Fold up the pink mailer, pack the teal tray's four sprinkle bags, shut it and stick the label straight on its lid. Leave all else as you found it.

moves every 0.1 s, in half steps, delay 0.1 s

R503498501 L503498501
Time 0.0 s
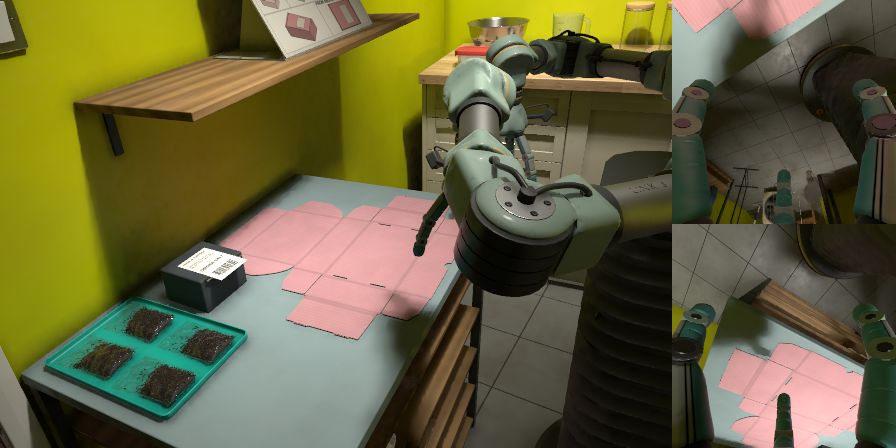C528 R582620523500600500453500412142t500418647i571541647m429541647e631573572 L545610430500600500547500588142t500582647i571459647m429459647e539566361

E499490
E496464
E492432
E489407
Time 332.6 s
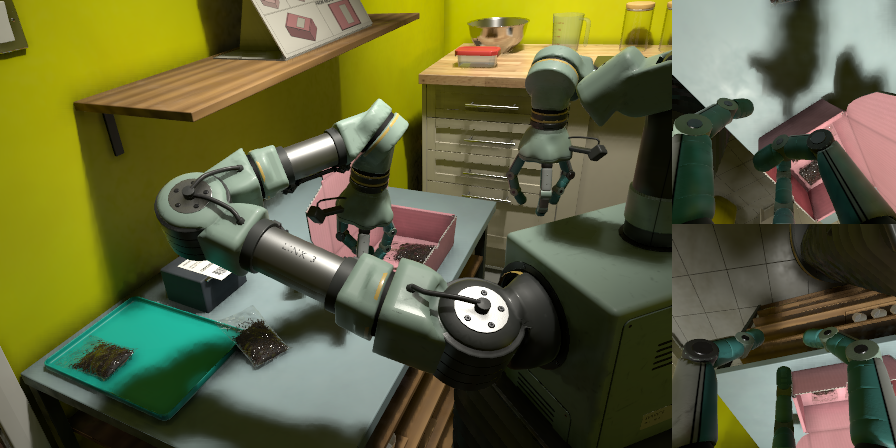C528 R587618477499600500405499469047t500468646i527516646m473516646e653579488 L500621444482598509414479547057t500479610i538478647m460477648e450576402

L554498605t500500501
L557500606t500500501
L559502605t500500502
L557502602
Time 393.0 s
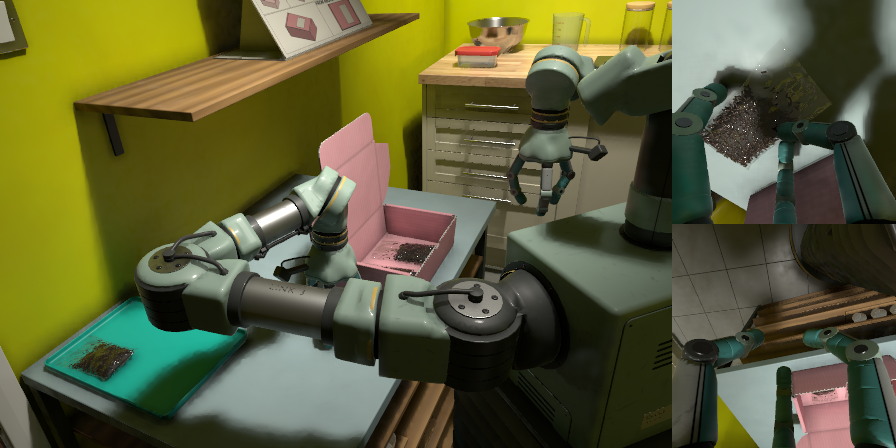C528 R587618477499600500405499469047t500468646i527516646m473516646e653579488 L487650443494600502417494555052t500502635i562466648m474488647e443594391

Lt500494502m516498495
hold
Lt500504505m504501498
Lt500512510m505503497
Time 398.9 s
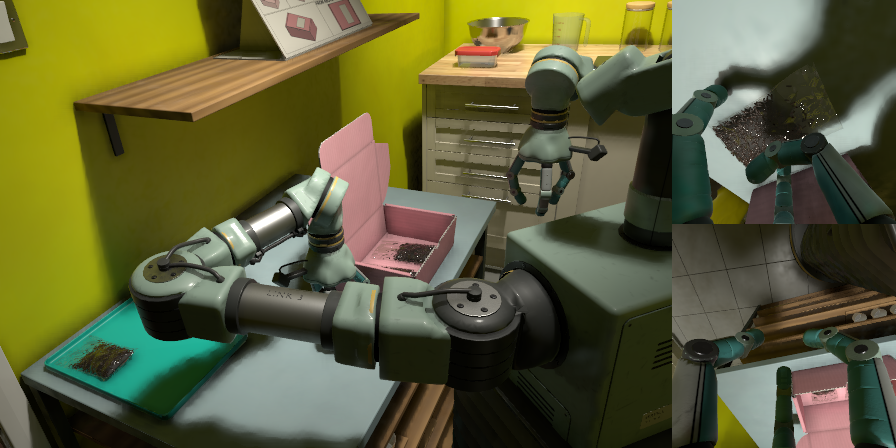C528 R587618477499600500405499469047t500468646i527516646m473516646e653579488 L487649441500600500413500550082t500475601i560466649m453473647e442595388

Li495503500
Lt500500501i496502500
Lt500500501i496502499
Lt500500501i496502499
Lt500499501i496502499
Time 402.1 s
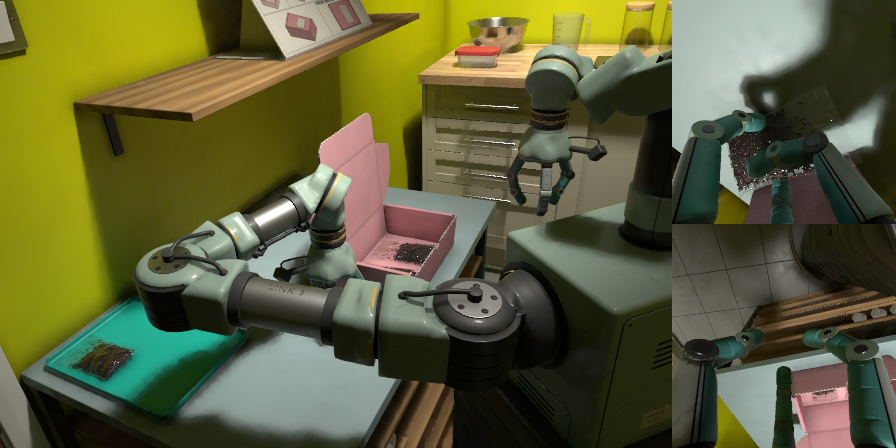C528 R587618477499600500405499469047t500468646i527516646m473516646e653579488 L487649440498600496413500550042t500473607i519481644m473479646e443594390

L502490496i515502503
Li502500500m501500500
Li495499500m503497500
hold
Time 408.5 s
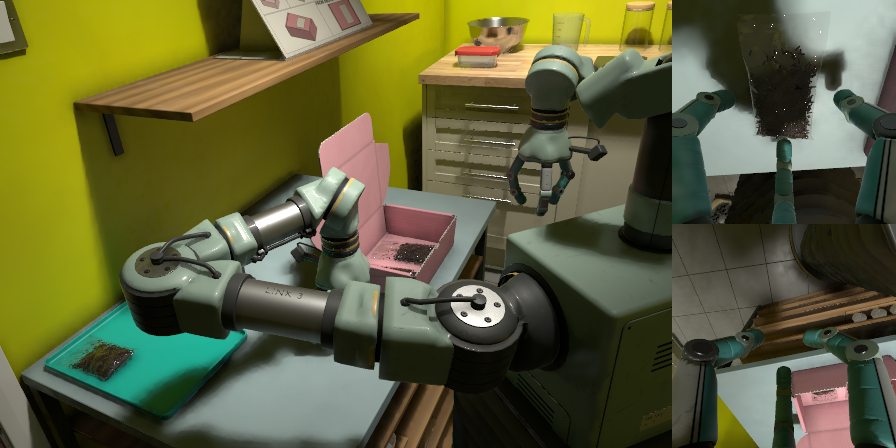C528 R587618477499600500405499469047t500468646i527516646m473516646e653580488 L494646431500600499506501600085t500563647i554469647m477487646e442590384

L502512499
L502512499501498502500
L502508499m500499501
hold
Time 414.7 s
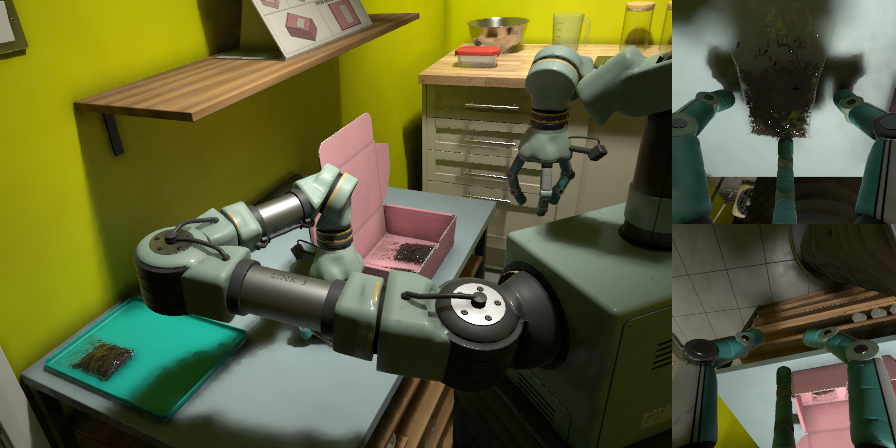C528 R587618477499600500405499469047t500468646i527516646m473516646e653579488 L491648434499599485517515598083t500563647i554469646m479490648e443588391

Lm498494499
Lm498494499
Lm497496499
Lm499500500
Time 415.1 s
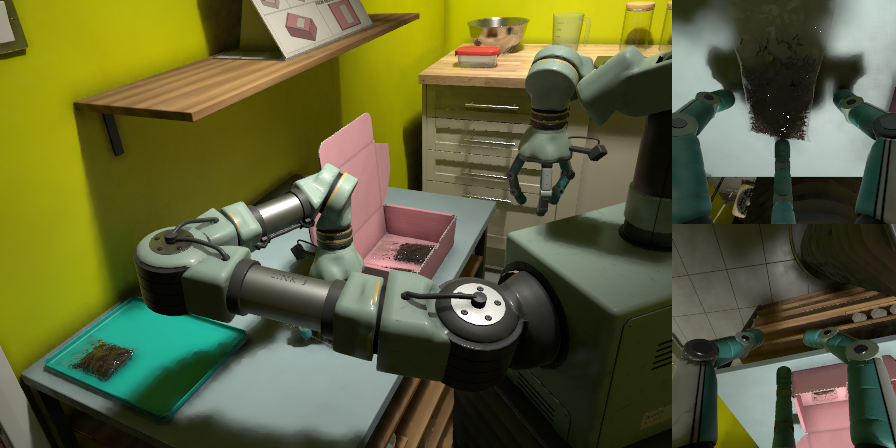C528 R587618477499600500405499469047t500468646i527516646m473516646e653579488 L491648434499599485517515598086t500563647i554469646m478484646e443588391

L502490496502498499500m499502501
L501480494504496499500m500503501
L504474495510490501500
L505474497513484501500
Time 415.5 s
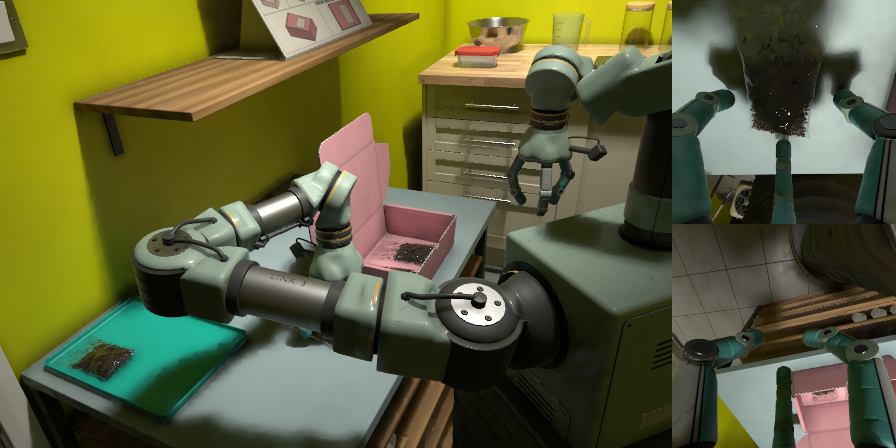C528 R587618477499600500405499469047t500468646i527516646m473516646e653579488 L491646434500599488514512598086t500563647i554469646m477486647e443588389

L507478503516480502500
L509484511514478500500
L510490515513480501500
L510494515510482501500
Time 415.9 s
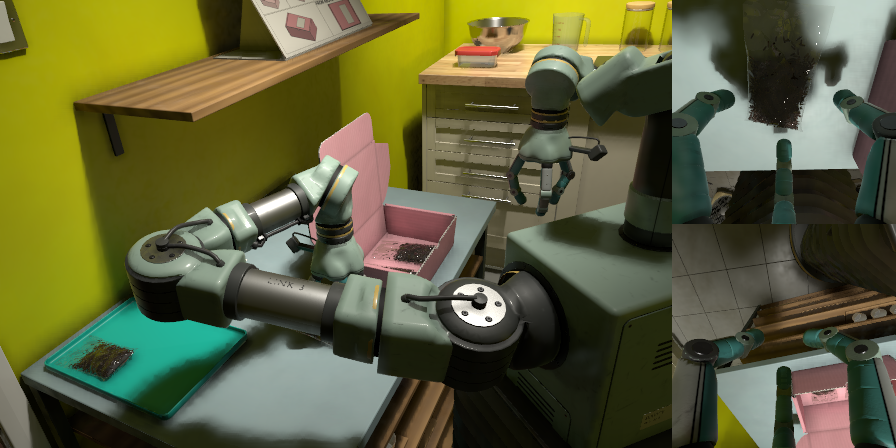C528 R587618477499600500405499469047t500468646i527516646m473516646e653579488 L492643435500600496503504600085t500563647i554469646m477487647e443588387

L509496511
hold
L503498501502498499500
hold
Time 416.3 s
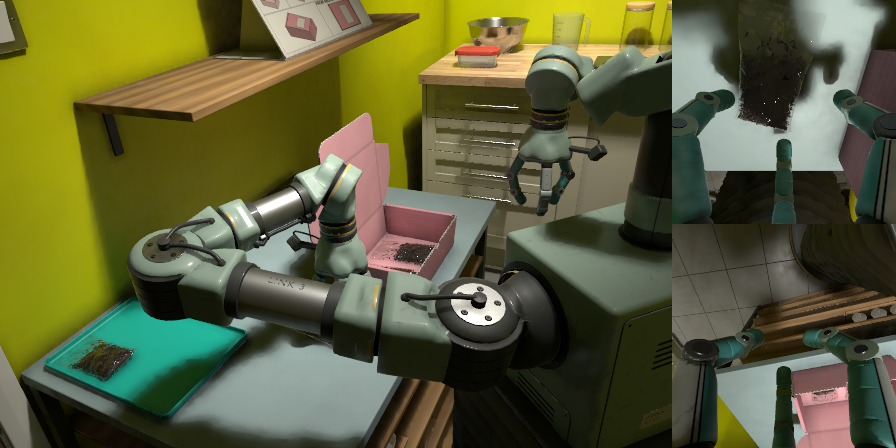C528 R587618477499600500405499469047t500468646i527516646m473516646e653579488 L493643437500600500497500600085t500563647i554469646m477487647e443588388

L501498497
Lt500492500i504498500m505503500
Lt500483501i501499501m506503500
Lt500484500i501499501m507504498
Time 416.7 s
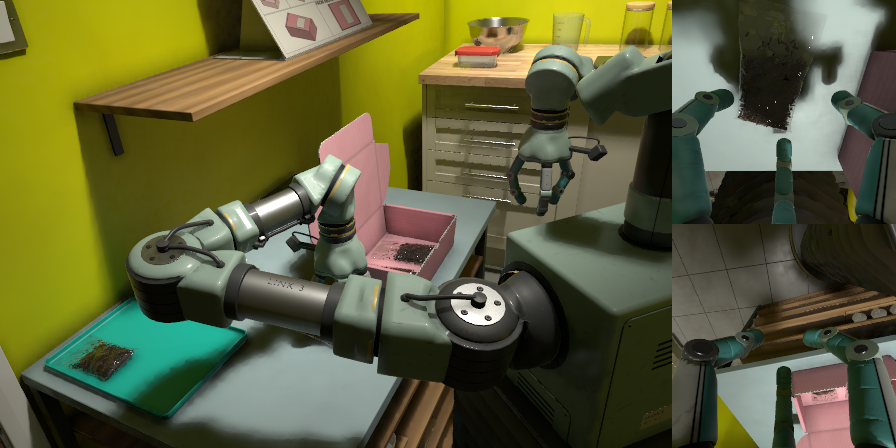C528 R587618477499600500405499469047t500468646i527516646m473516646e653579488 L493643437501600500496500600082t500558647i556468647m479488647e443588388

Lt500485500i501499501m508504498
Lt500489499i502499500m508504497
Li503499501m507504498
Li503499500m507504497
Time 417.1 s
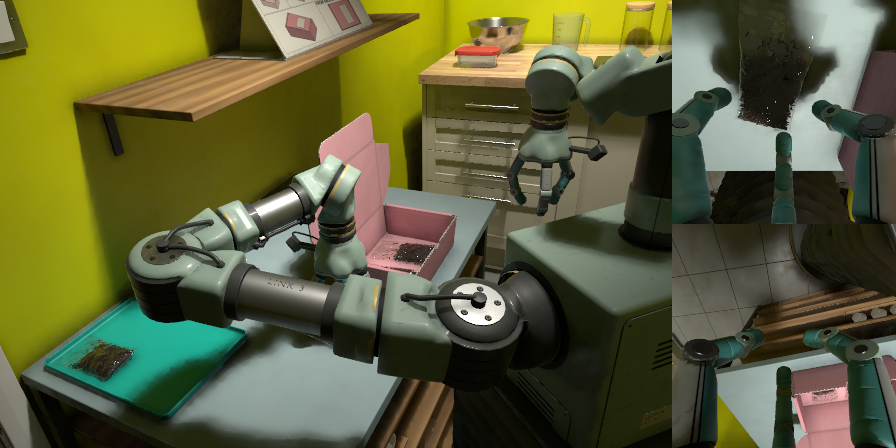C528 R587618477499600500405499469047t500468646i527516646m473516646e653579488 L493643437501600500496500600064t500539647i558467647m488493644e443588388

Lt500499500i503498500m506504497
Li503498500m506504497
Li503498500m506504498
Li503498500m506503498
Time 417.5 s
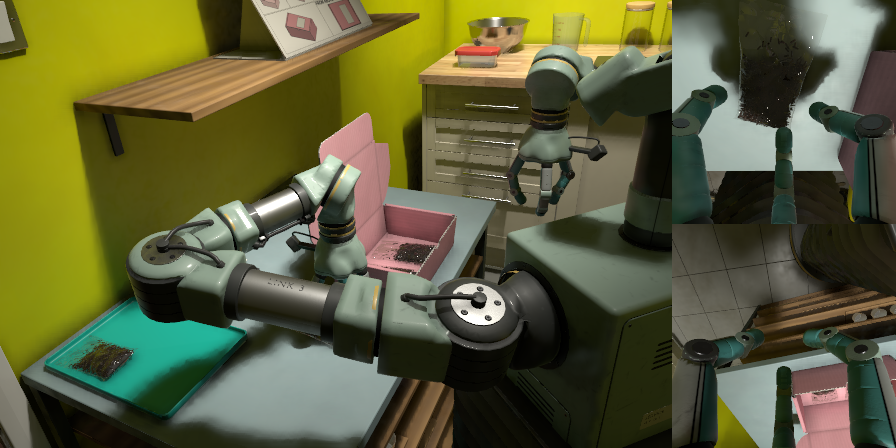C528 R587618477499600500405499469047t500468646i527516646m473516646e653579488 L493643437501600500496500600060t500538646i562464648m495497641e443588388

Li503498499m506503497
Li503498500m504502498
Li503498500
Li503499499
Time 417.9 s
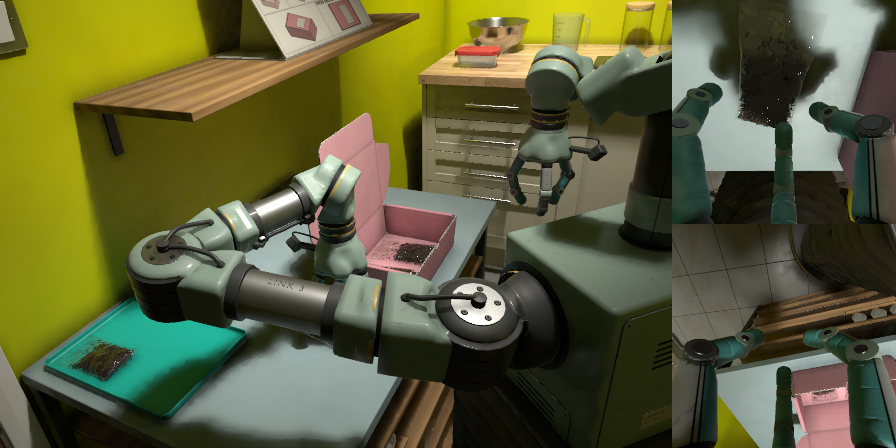C528 R587618477499600500405499469047t500468646i527516646m473516646e653579488 L493643437501600500496500600061t500538646i567461647m502501639e443588388

L502500499i503498499
L500504500
L499508498
L499510498
L501510497501502502500
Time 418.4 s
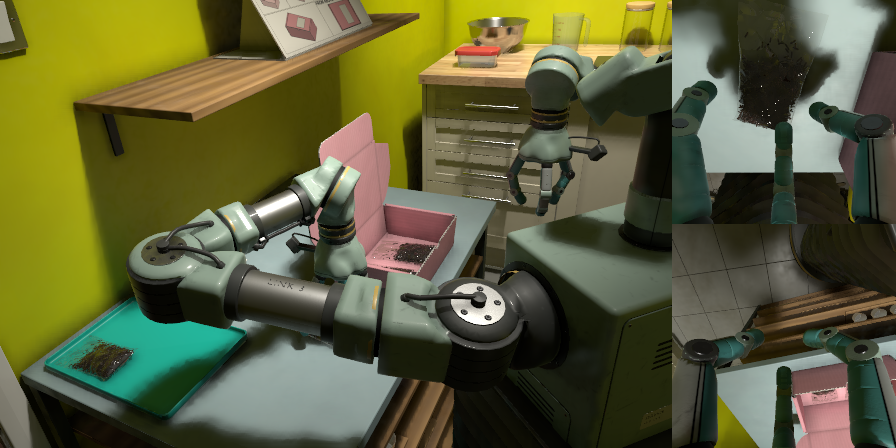C528 R587618477499600500405499469047t500468646i527516646m473516646e653579488 L493644437501600500496500600064t500538646i569460646m502501639e442589388

L502510499
L502510499
L502508499
L501506497
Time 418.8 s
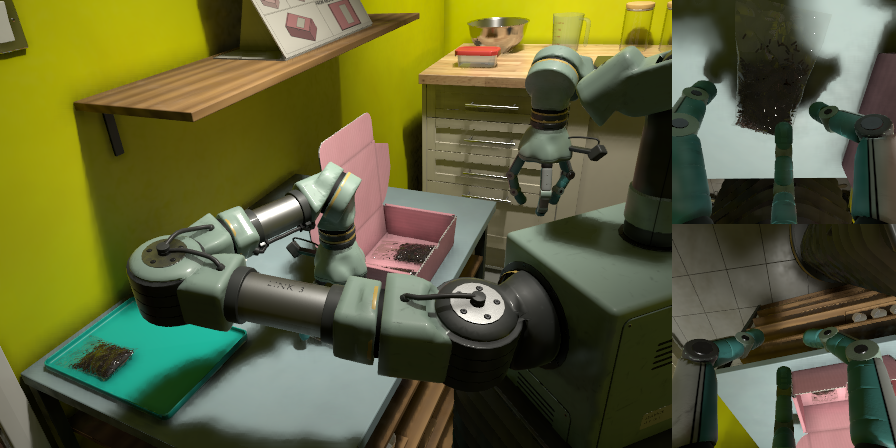C528 R587618477499600500405499469047t500468646i527516646m473516646e653579488 L492647437500600500497500600064t500538646i569460646m502501639e442590388

hold
hold
hold
Lt500498500m505503495
hold
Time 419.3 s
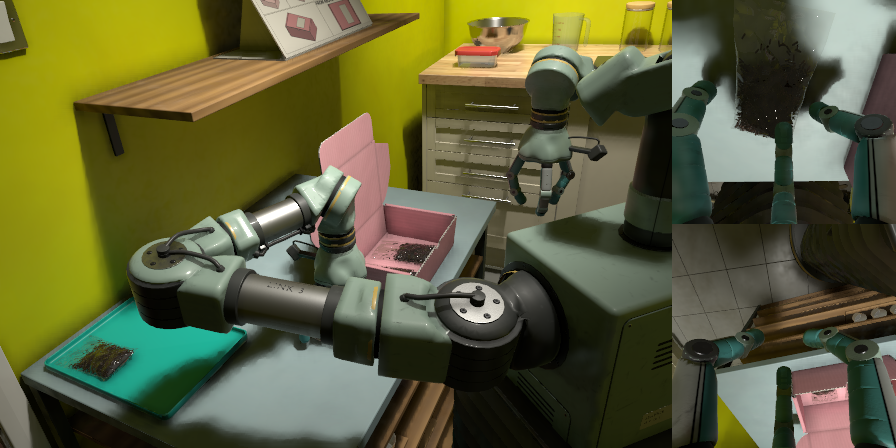C528 R587618477499600500405499469047t500468646i527516646m473516646e653579488 L492647437500600500497500600064t500538646i569460646m502501639e442590388

Lm504503495
Lm503502496
Lm502501496
hold
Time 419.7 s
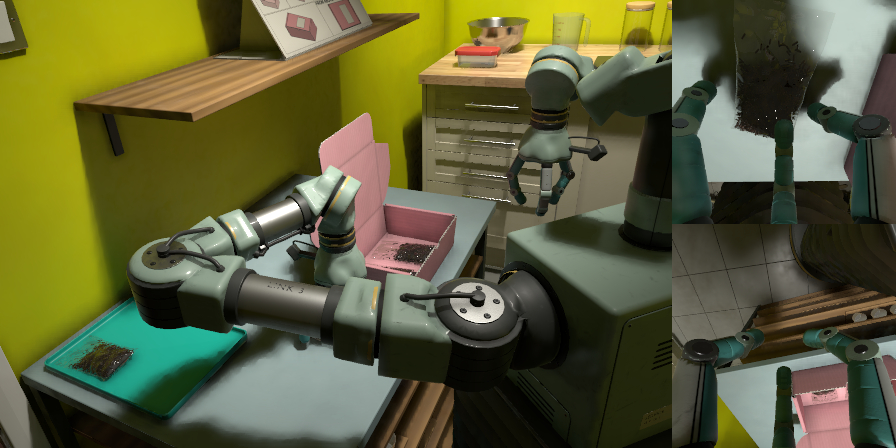C528 R587618477499600500405499469047t500468646i527516646m473516646e653579488 L492647437500600500497500600067t500536646i569460646m508505631e442590388

Lm501501497
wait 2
L502500499
L502502499
L502506499t500499499
L502508499t500498499
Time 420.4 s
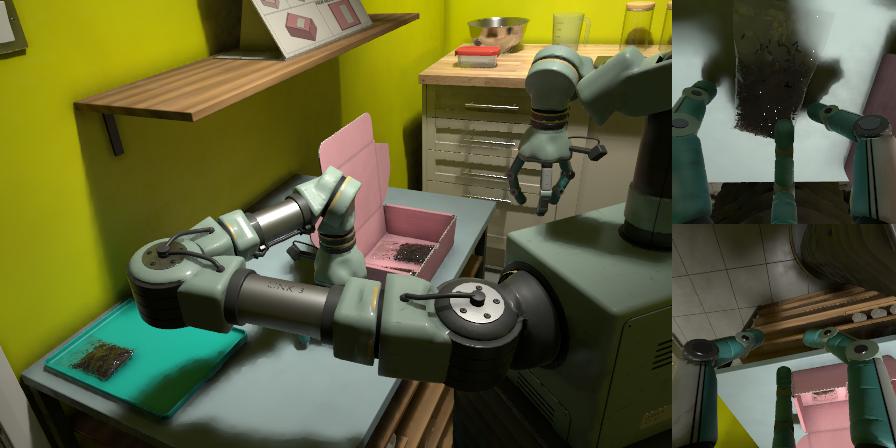C528 R587618477499600500405499469047t500468646i527516646m473516646e653579488 L492648437500600500497500600068t500536646i569460646m509505629e442591388

L501508497
L501508497
hold
Lt500499500
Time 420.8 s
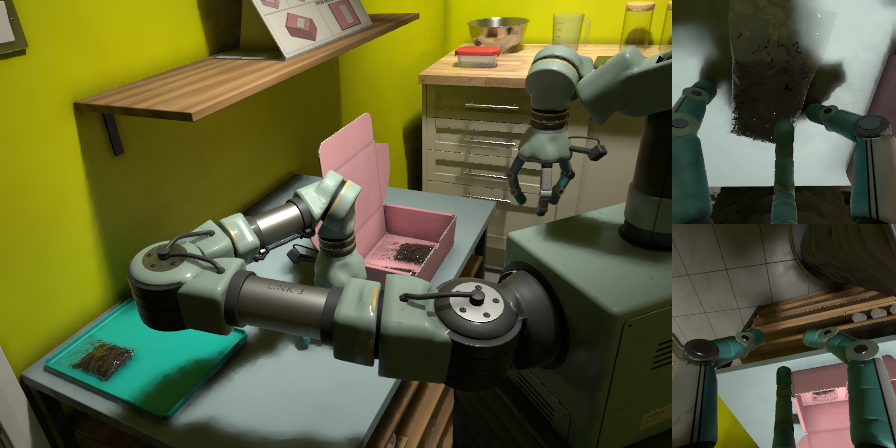C528 R587618477499600500405499469047t500468646i527516646m473516646e653579488 L492650437500600500497500600067t500534645i569460646m509505629e442592387

hold
hold
L502496499493500493500
L500496500489500486500
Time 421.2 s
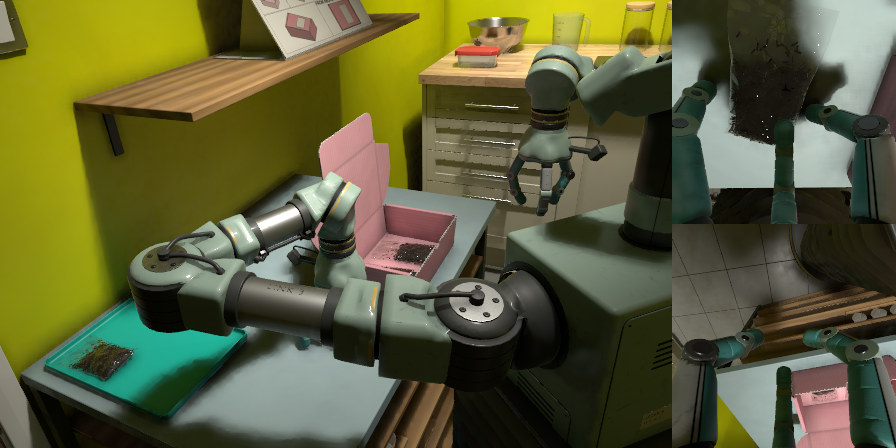C528 R587618477499600500405499469047t500468646i527516646m473516646e653579488 L492650437500600500497500600066t500533645i569460646m509505629e442592387

L500496500490500488500
hold
hold
hold
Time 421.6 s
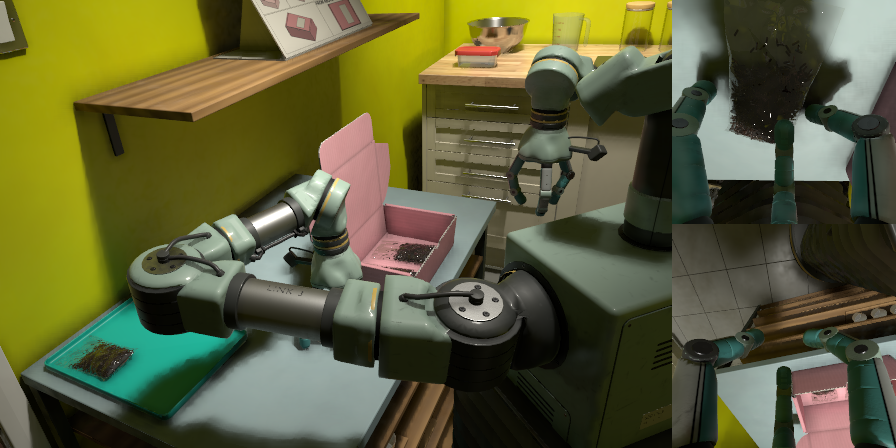C528 R587618477499600500405499469047t500468646i527516646m473516646e653579488 L492650437507600494497506600066t500533645i569460646m509505628e442592387

L502498499500500500500t500491500i496502501
Li495503501
Lt500491499i495503501
Li495503501
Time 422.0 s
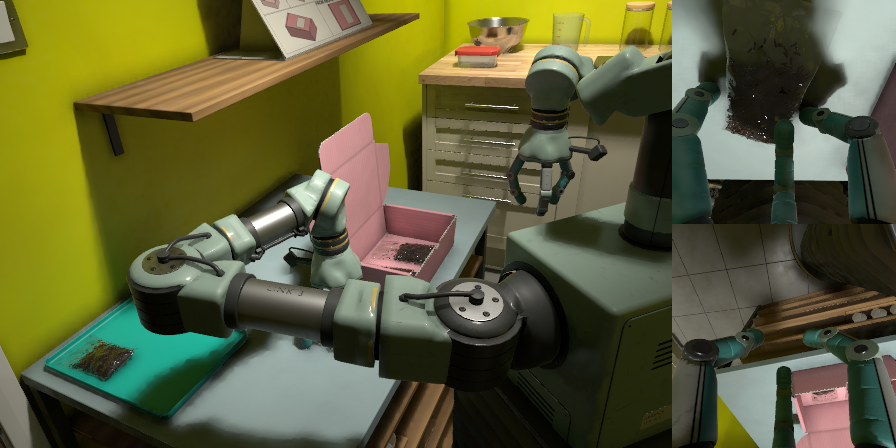C528 R587618477499600500405499469047t500468646i527516646m473516646e653579488 L492650437507600494497506600058t500525645i566462647m509505628e442593387

L502496499t500494498i493505502
Lt500493497i492505502
Lt500496499i494504502
Lt500500501m501500501
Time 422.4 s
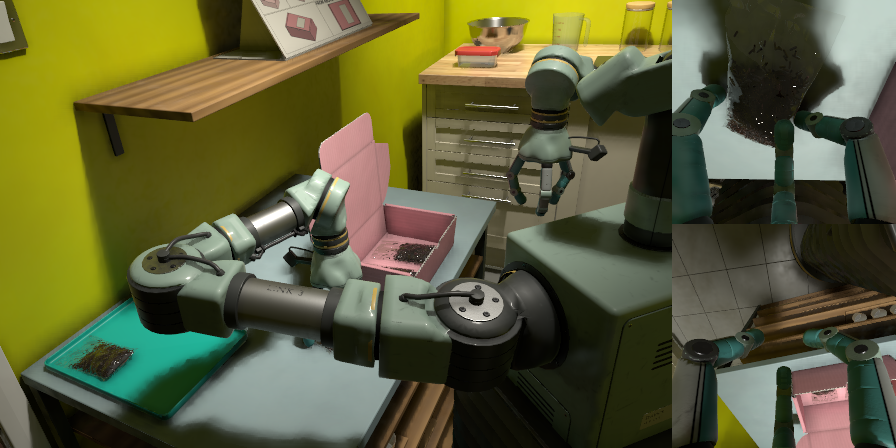C528 R587618477499600500405499469047t500468646i527516646m473516646e653579488 L492650437506600494497506600051t500519643i562464648m509506628e442592387

Lt500505503
Lt500508504m500499502
Lt500507503m500498502
Lt500502501m499497502
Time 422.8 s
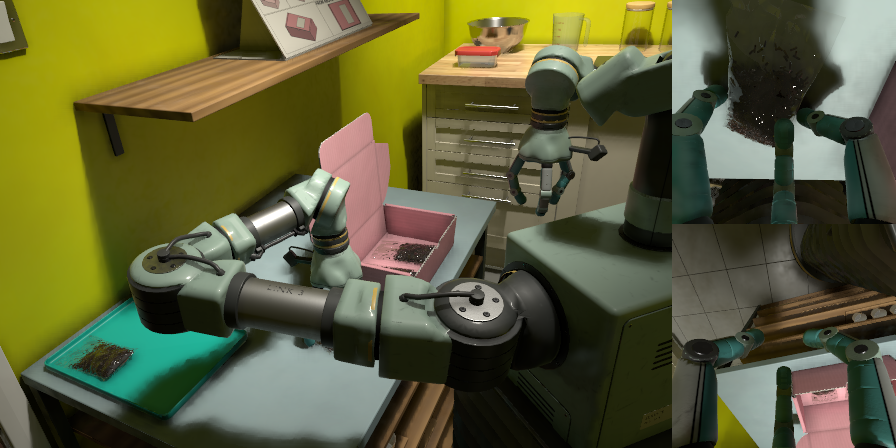C528 R587618477499600500405499469047t500468646i527516646m473516646e653579488 L492649437506600494497506600055t500525647i561465648m510506629e442592387

Lt500499499m498497501
L503496498
L507480496505498504500m499502499
L516456495508494509500m499503499
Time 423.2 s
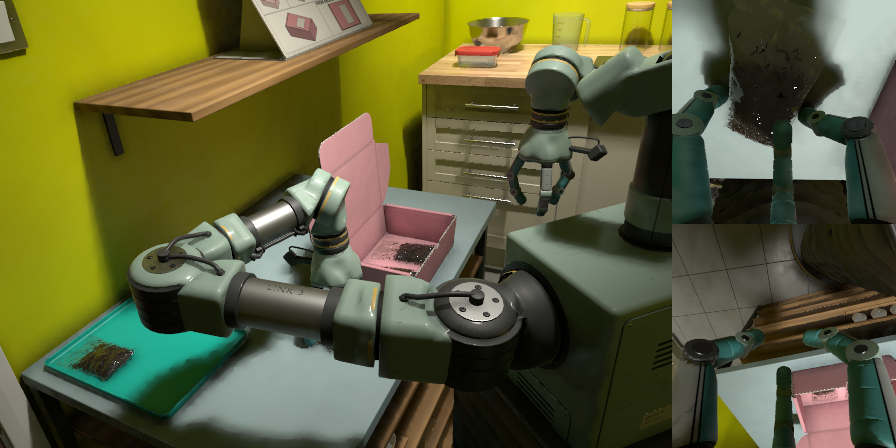C528 R587618477499600500405499469047t500468646i527516646m473516646e653580488 L492649437506600495497506600052t500525647i559466649m509504629e442592387

L532424494511488514500i498501500
L548400497513482516500i499501500m501500500
L564394506509478513500e534426564
L574400519504474507500
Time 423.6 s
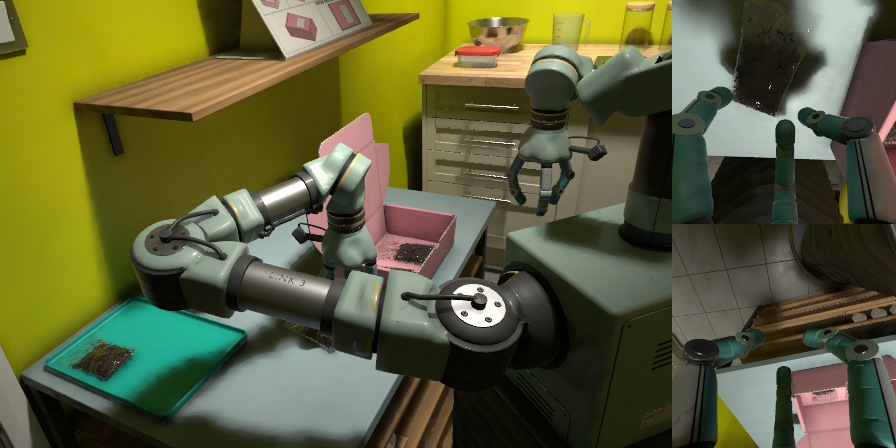C528 R587618476500600500405499469047t500468646i527516646m473516646e653579488 L498636436498600502489498599052t500525647i558467649m509506628e444586391

L574428540499480503500
L569456558500488500500
L555482567
L544494564500498500500
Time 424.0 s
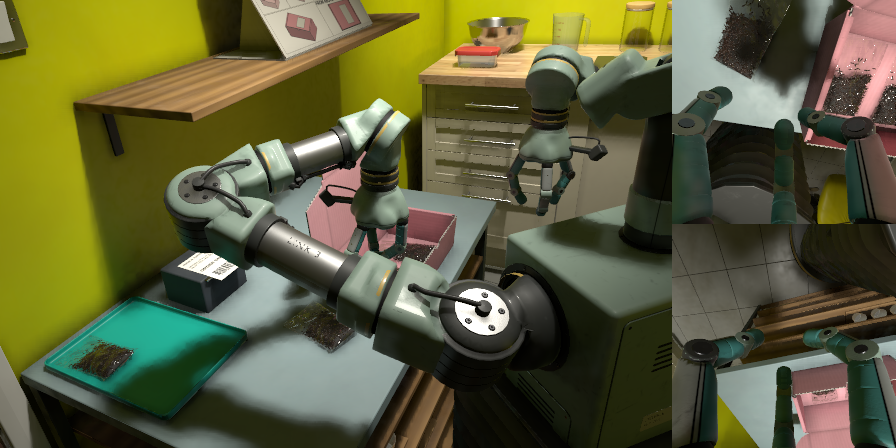C528 R587618477499600500405499469047t500468646i527516646m473516646e653580488 L511624446496600502478497597052t500525647i558467649m509505629e454574409

L537496560
L537496560
L544496574
L554498591
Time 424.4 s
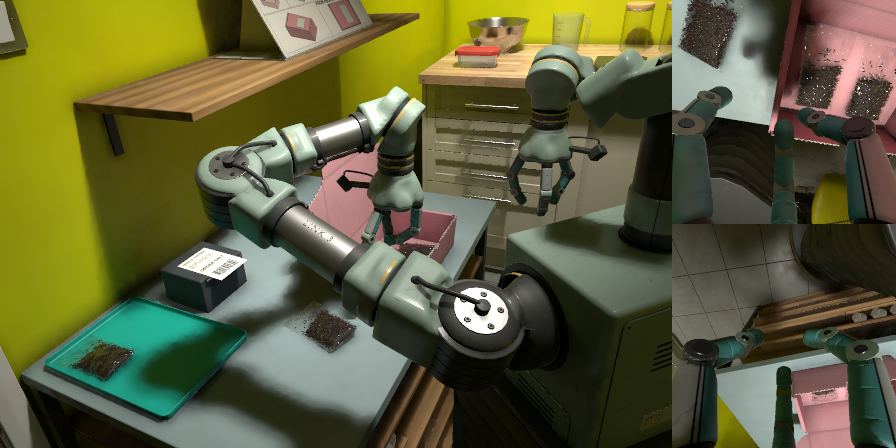C528 R587618477499600500405499469047t500468646i527516646m473516646e653580488 L517623456496600501477498597052t500525647i558467649m509505629e460573417

L558502603
L558506608
L550516603
L543528596
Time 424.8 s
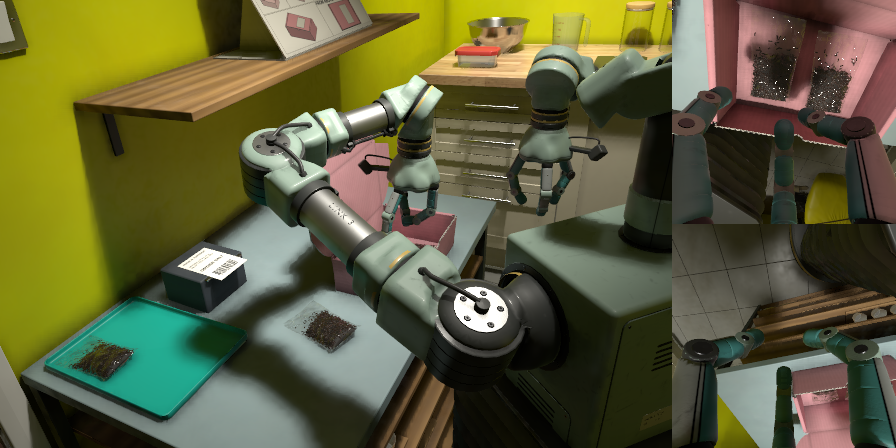C528 R587618477499600500405499469047t500468646i527516646m473516646e653580488 L527624475496600501477498597052t500525647i558467649m509505629e472572430

L532554579
L523576561
L512584537
L504570517
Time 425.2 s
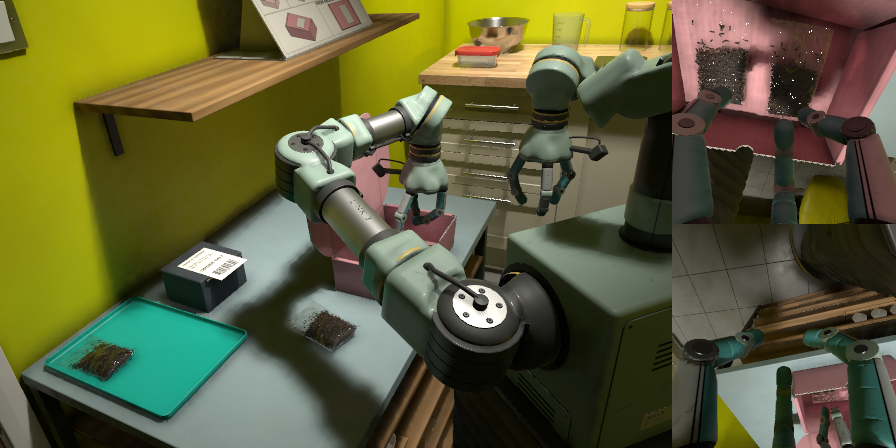C528 R587618477499600500405499469047t500468646i527516646m473516646e653580488 L533635489495600501477498597052t500525647i558467649m509505629e483577441

L499542503
hold
hold
L501498497
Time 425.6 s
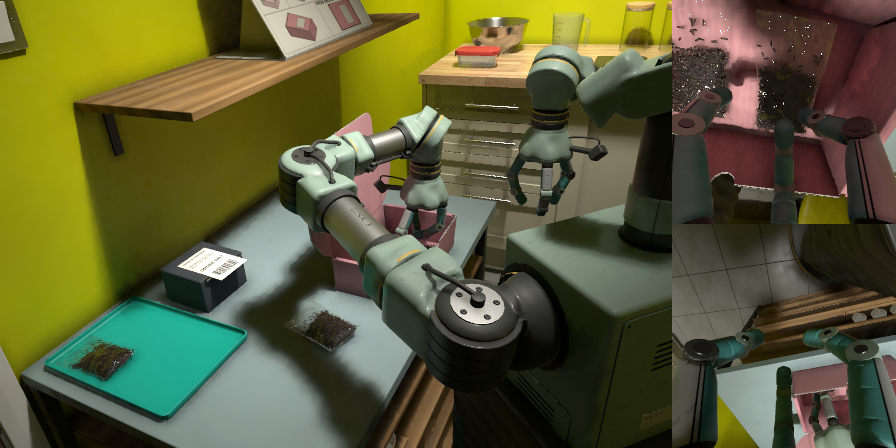C528 R587618477499600500405499469047t500468646i527516646m473516646e653580488 L533643490496600502477497597052t500525647i558467649m509505629e483583443

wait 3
L499498498
hold
L498498497
hold
hold
L499496498
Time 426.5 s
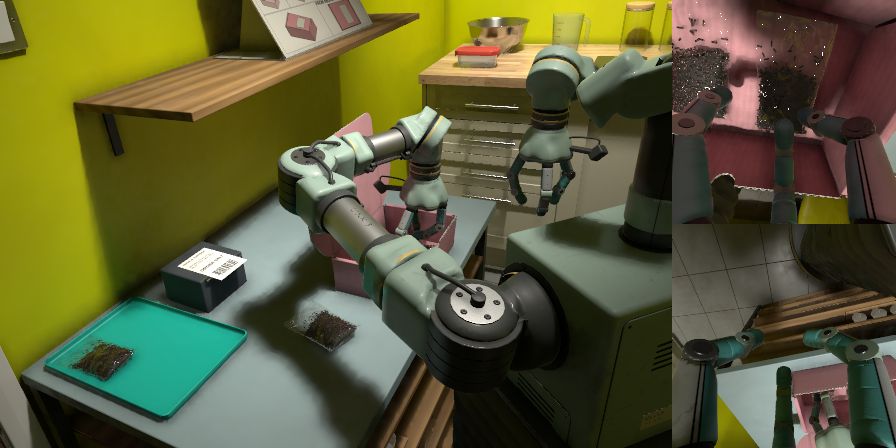C528 R587618477499600500405499469047t500468646i527516646m473516646e653580488 L533643490496600502477497597052t500525647i558467649m509505629e483583443

hold
L499488498
L499474498
L499454496
L496436491
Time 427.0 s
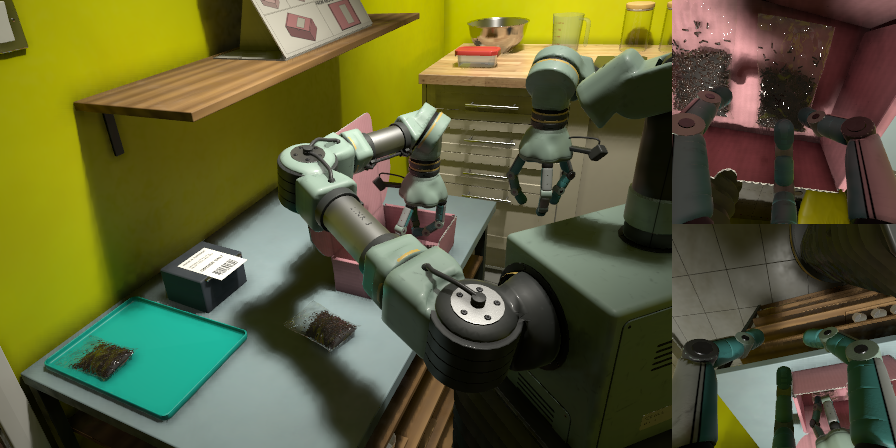C528 R587618477499600500405499469047t500468646i527516646m473516646e653580488 L533640490496600502477497597052t500525647i558467649m509505629e483582442

L492432477
L485436459
L482448447
L479462447
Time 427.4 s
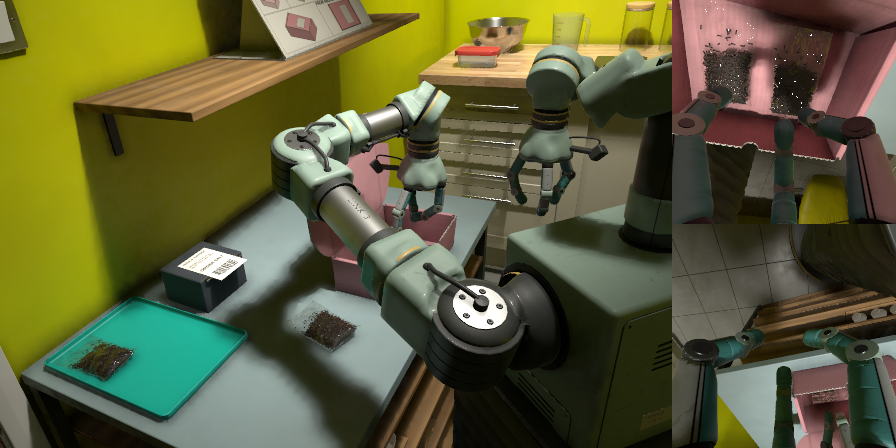C528 R587618477499600500405499469047t500468646i527516646m473516646e653580488 L531628485496600502477497597052t500525647i558467649m509505629e480573438

L484476460500500500500
L490488478
hold
hold
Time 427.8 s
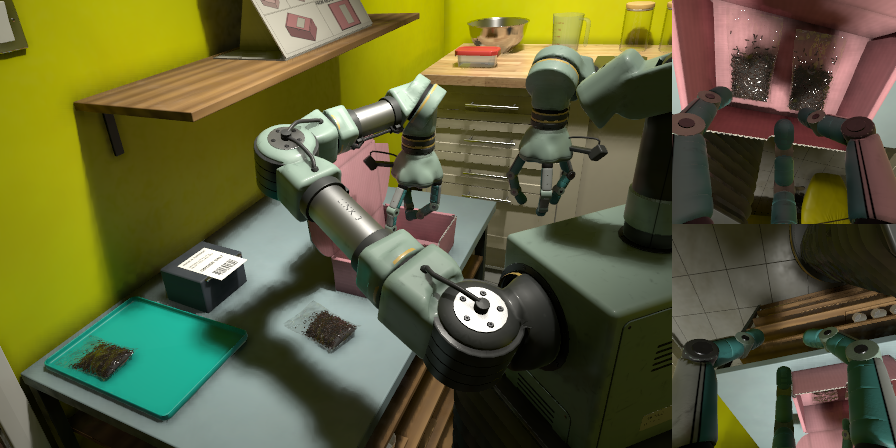C528 R587618477499600500405499469047t500468646i527516646m473516646e653580488 L529625480496600502477497597052t500525647i558467649m509505629e477572434

hold
hold
L490496478t500499500i500500497m470483518
L478496455i496502497
L463498424i495502498
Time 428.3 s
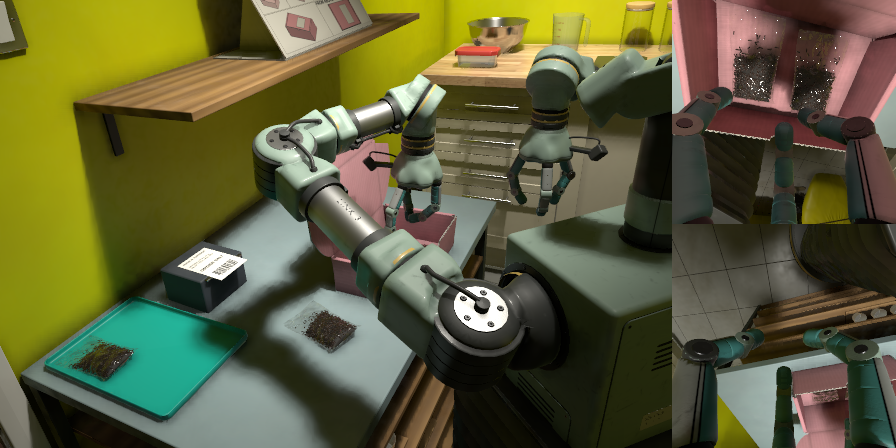C528 R587618477499600500405499469047t500468646i527516646m473516646e653580488 L527625477495600502477497597051t500524647i556468647m490494643e474572432

L451500403i491505499
L445502393i490506500
L445502393i490506500
L448500398i489506500
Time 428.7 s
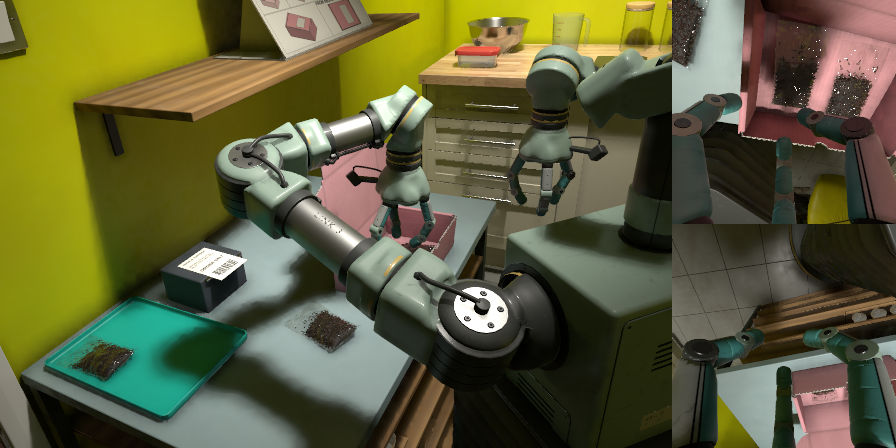C528 R587618477499600500405499469047t500468646i527516646m473516646e653580488 L519626461496600503477496597051t500524647i547473647m480489646e465573423

L449496404i490506500
L448496410497500499500i490506500
L444500415496500498500i490506500
L426510424494498494500i490506500
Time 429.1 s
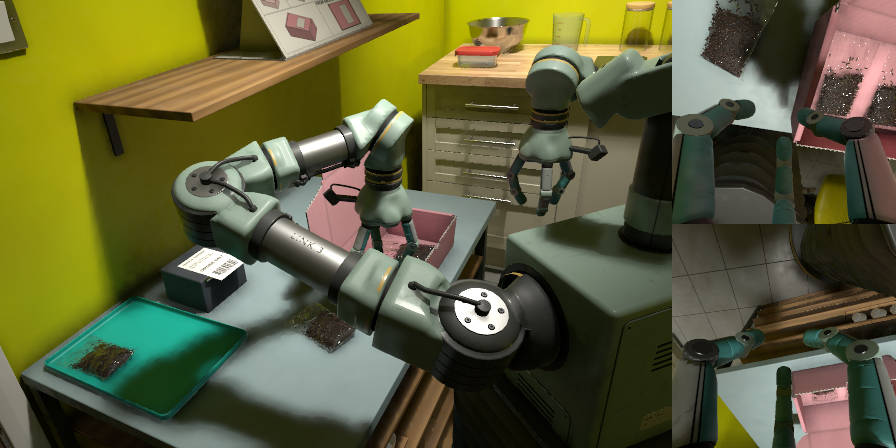C528 R587618477499600500405499469047t500468646i527516646m473516646e653580488 L509625444496600502477497597042t500524647i535480647m480489647e454574408

L409520433492498491500i489506500
L393530446491498489500t500499500i498501500m501500500
L391542461491498489500t500495498i496502498m506503497
L411560481493498493500t500501500i497502500m500499500
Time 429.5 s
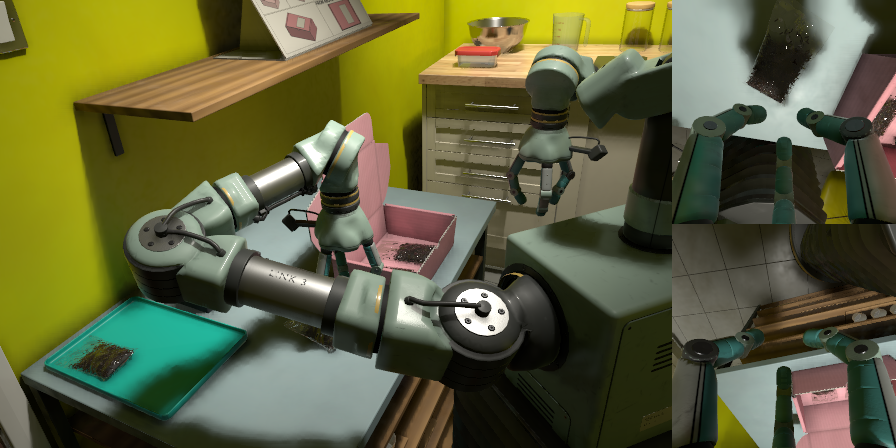C528 R587618477499600500405499469047t500468646i527516646m473516646e653580488 L493630433502600498476502597035t500523646i526485647m480489646e444581388

L438574497495500496500t500498499i495503499m503502499
L468574506t500494498i490506497m508505497
L486560507t500488495i485509493m514509493
L496536505500500500500t500504502i501499502m495497502
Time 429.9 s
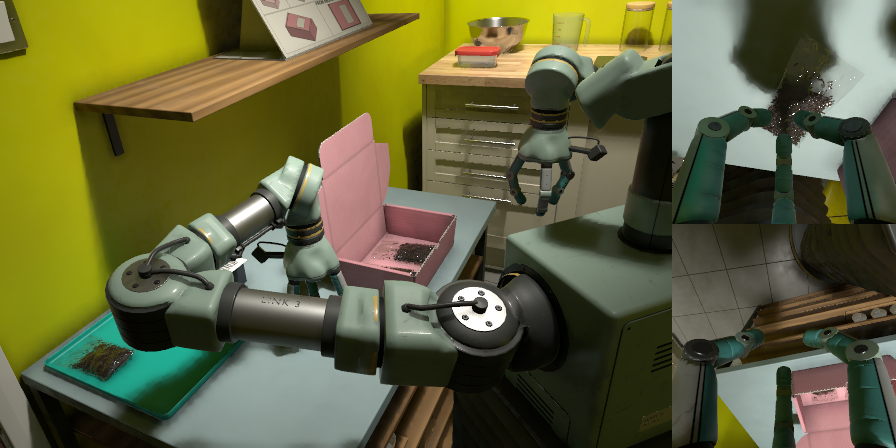C528 R587618477499600500405499469047t500468646i527516646m473516646e653580488 L482643432505600495476506597020t500518644i518490644m487492644e441589377

Lt500508503
hold
Li503498501
Lm495497502
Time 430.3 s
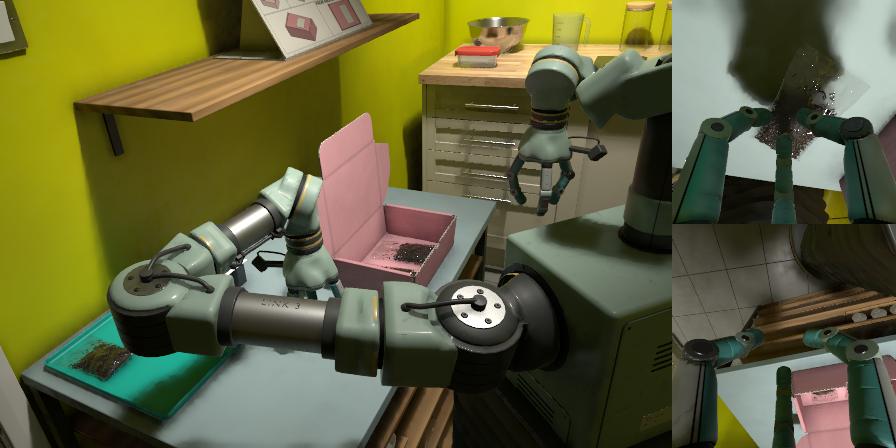C528 R587618477499600500405499469047t500468646i527516646m473516646e653580488 L481646433505600495476506597028t500523646i520488647m483490645e440592377

Lm495497502
L503502498m495497502
L503506498m495497502
Lm495497502
hold
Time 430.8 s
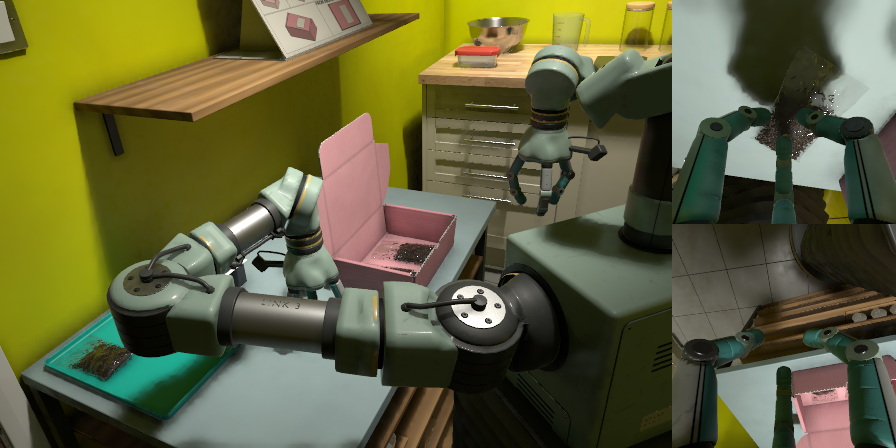C528 R587618477499600500405499469047t500468646i527516646m473516646e653580488 L481646433506600495476506597030t500524646i521488647m481489645e440592377

Lm494496503
Lm493496503
hold
Lm492496504
L495504489499498503500
L487502477499496503500m491496504
L475502459498492501500
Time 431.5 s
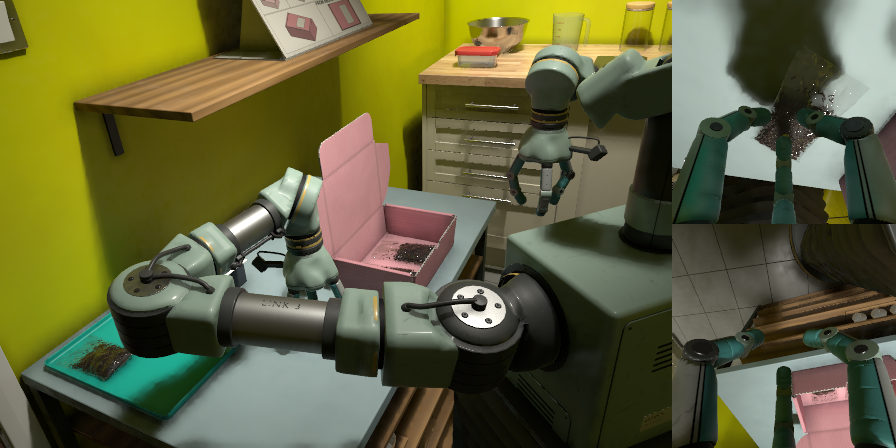C528 R587618477499600500405499469047t500468646i527516646m473516646e653580488 L481646433506600495476506597030t500524646i521488647m480489646e440592376

L467500443500490500500m493495503
L464496433500488500500
L462492431501488502500m503501499
L464492433499488503500m506503498
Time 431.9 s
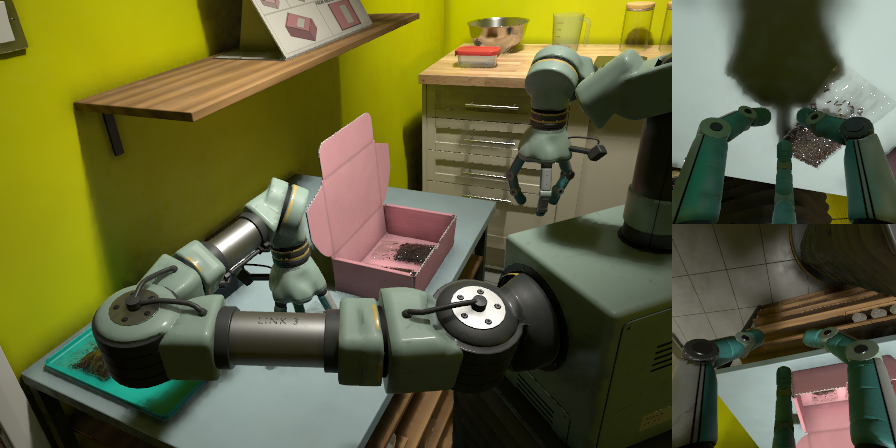C528 R587618477499600500405499469047t500468646i527516646m473516646e653580488 L476647424506600495470506595036t500524646i521488647m473485649e440594364

L464492433498488501500m506503498
L465492435500488500500
L465494435500490500500
L464496433500490500500
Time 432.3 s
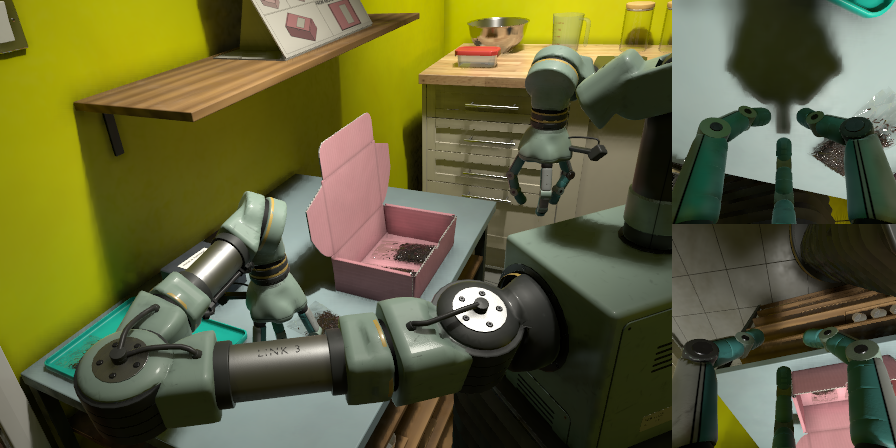C528 R587618477499600500405499469047t500468646i527516646m473516646e653580488 L468646412506600496463506593032t500524646i521488647m479488647e441598349

L462496431498488501500
L464496430498488501500
L465500432498488501500
L465500432500488500500
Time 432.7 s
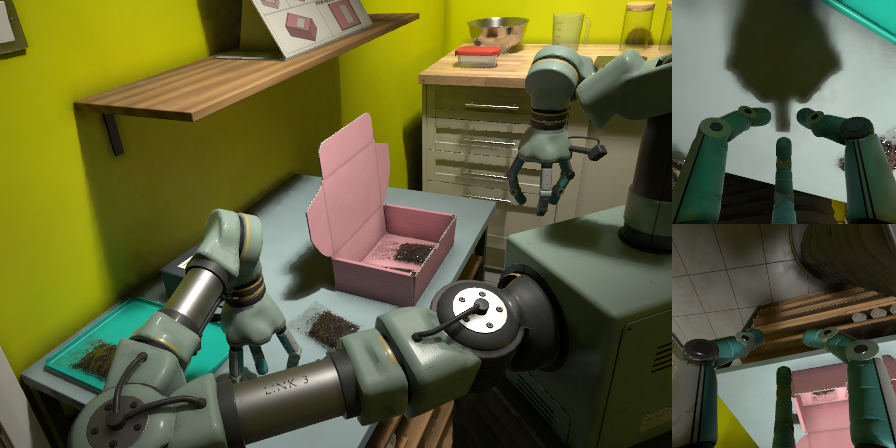C528 R587618477499600500405499469047t500468646i527516646m473516646e653580488 L461645398506600496456506590032t500524646i521488647m479488647e446604331

L464500433500488500500
L467498443498490501500e527516449
L474498457498492501500
L485498474
